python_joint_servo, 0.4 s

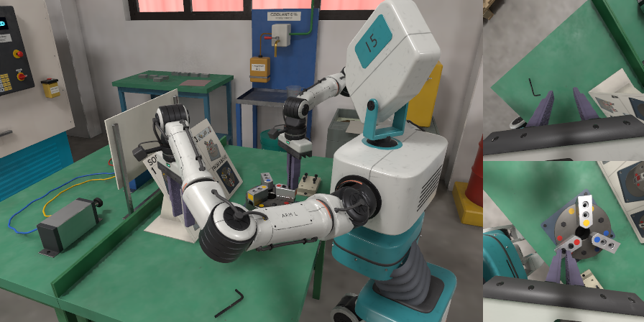R joints 124 9 -96 103 123 -83 24, 326 29 136, 0 0 -100, 91 -41 0, 11. L joints 136 74 -107 97 106 -115 -75, 379 440 198, 0 0 -100, 99 -16 0, 50. Torso joints 279. Base. Camera -234 885 697, 61 -67 -42, -74 -67 -2
right.servo_j([2.158, 0.157, -1.683, 1.797, 2.139, -1.442, 0.415])
right.gripper.move(0.011)
left.servo_j([2.375, 1.291, -1.876, 1.686, 1.851, -2.011, -1.307])
left.gripper.move(0.050)
torso.move(0.279)
base.move(0.000, 0.000, 0.000)

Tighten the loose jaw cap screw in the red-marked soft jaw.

right.servo_j([2.301, 0.116, -1.815, 1.796, 2.271, -1.316, 1.224])
right.gripper.move(0.000)
left.servo_j([2.374, 1.293, -1.876, 1.688, 1.850, -2.009, -1.307])
torso.move(0.280)
